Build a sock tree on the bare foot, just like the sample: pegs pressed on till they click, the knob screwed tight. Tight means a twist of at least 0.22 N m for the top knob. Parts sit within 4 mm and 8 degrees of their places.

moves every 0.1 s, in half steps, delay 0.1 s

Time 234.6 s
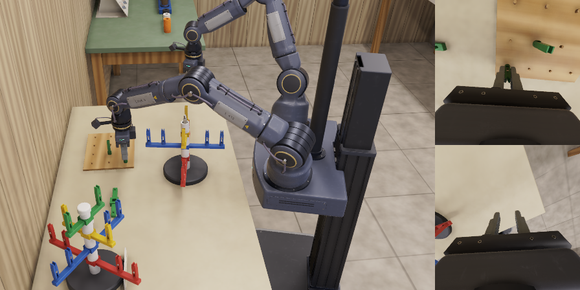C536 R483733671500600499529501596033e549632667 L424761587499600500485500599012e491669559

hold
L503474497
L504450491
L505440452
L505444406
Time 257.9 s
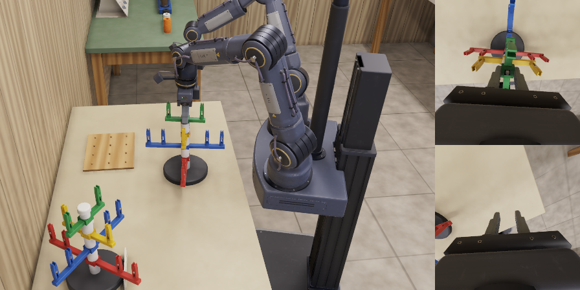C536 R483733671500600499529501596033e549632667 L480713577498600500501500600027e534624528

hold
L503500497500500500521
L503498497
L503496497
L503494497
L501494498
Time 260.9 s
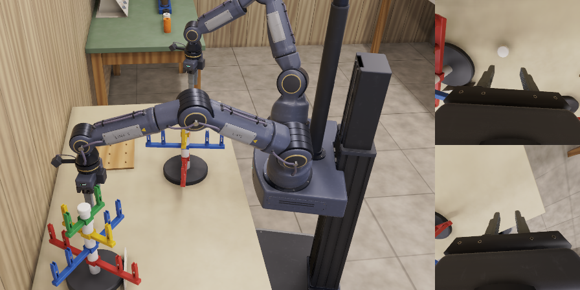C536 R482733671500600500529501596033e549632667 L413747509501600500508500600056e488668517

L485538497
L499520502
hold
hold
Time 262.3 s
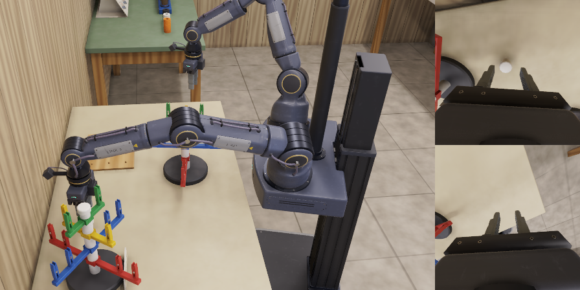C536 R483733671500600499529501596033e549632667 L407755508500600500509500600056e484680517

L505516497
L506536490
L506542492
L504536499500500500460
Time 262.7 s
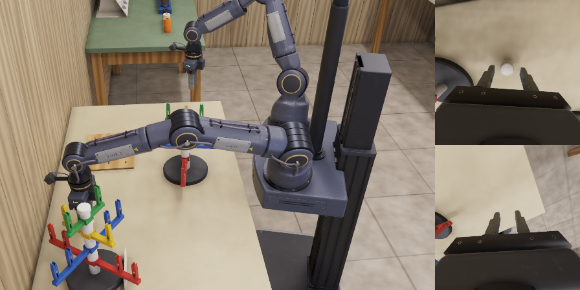C536 R483733671500600499529501596033e549632667 L408761507500600500509500600056e483681516

L502522501500500500460
L502508501500500500460
hold
L504498501500500500460
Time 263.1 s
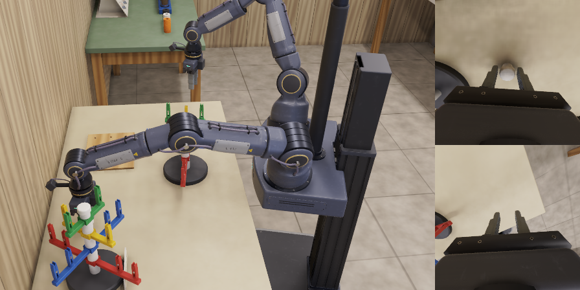C536 R483733671500600499529501596033e549632667 L408765507500600500509500600035e483684516

L504498499500500500490
L502498500500500500490
L502498500500500500490
hold
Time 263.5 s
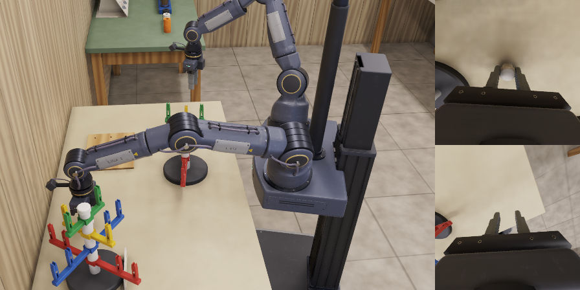C536 R483733671500600499529501596033e549632667 L408765507500600500509500600032e483684516

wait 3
L502472501
L505440503500496500500
L520406516500480502500
L538390532500464500500
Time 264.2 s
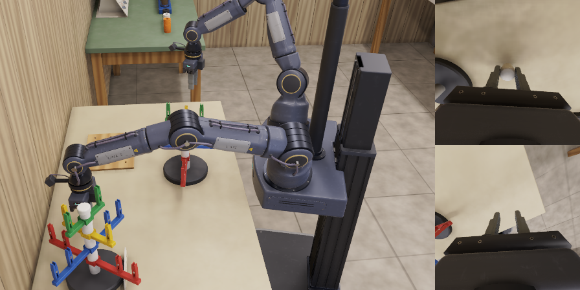C536 R482733671500600500529500596033e549632667 L409756508500600500505500600032e486674517

L544380537500454500500
L544380537500448498500
L544382537500444498500
L543382541500440498500
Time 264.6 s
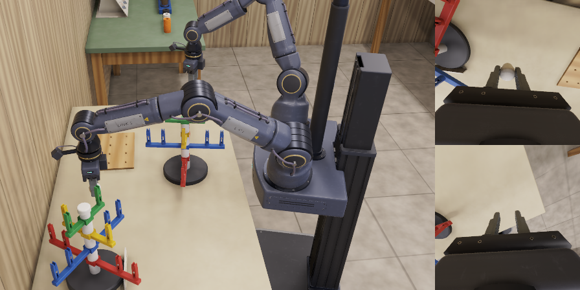C536 R483733671500600499529501596033e549632667 L416734515499600500475500597032e493658520

L548388548500436500500
L558400556500434500500
L573426567500434498500
L586446578501430498500
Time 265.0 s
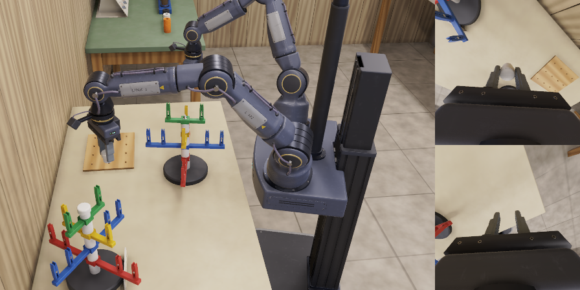C536 R483733671500600499529501596033e549632667 L427710525499600500434500575032e505643526

L593470581500432500500
L597486582500434500500
L597496582502436500500e571462524
L598500586502438500500e569468521
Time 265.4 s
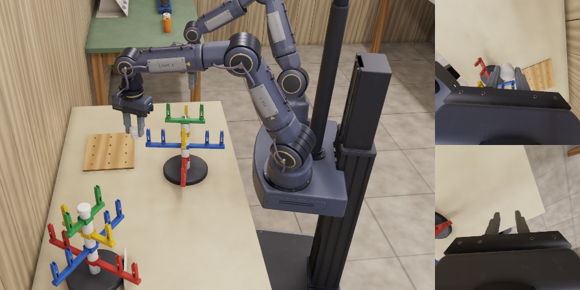C536 R483733671500600499529501596033e549632667 L446703543499600499405500532032e523629531

L596500584500444498500
L595500581500450498500
L590498576500458500500
L577496566500466500500
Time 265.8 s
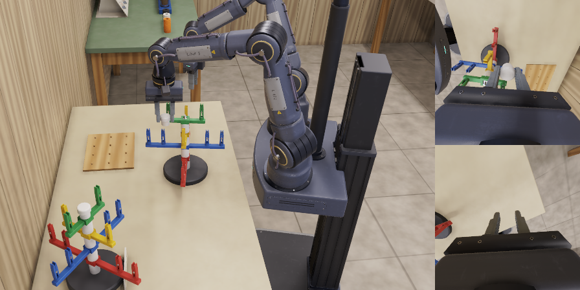C536 R483733671500600499529501596033e549632667 L468703562500600499401500489032e538623534

L556496548502478500500
L535498529502488500500
L517498512
L508498506500498500500
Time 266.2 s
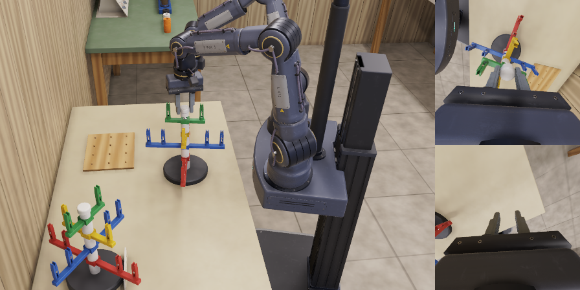C536 R483733671500600499529501596033e549632667 L481703574500600500404500471032e545621534

hold
hold
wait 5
L501500496
hold
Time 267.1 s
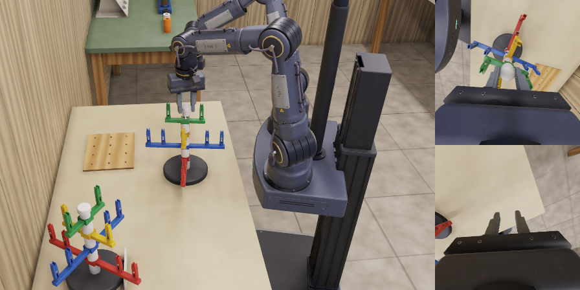C536 R483733671500600499529501596033e549632667 L481703574500600500404500470032e545621534

hold
L503498497
hold
L502500500
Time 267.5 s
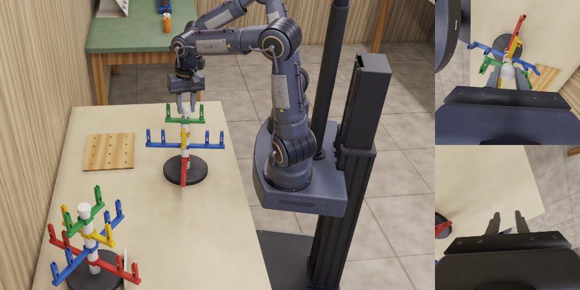C536 R483733671500600499529501596033e549632667 L481703574500600500404500471032e545621534

L496502511
L495504522501500498500
L498508517
L501512506500500500500
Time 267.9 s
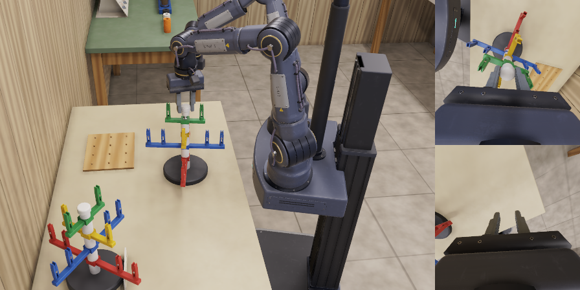C536 R483733671500600499529501596033e549632667 L480704577501600500404501470032e543622537

L502512500
L500510498
hold
L501502498
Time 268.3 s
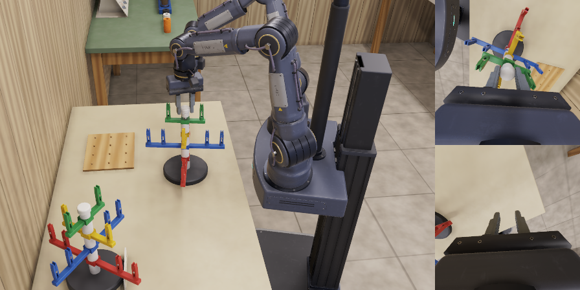C536 R483733671500600499529501596033e549632667 L480706577500600500404500470032e543622538

hold
hold
L502498500500524500500
L502500500500552500500
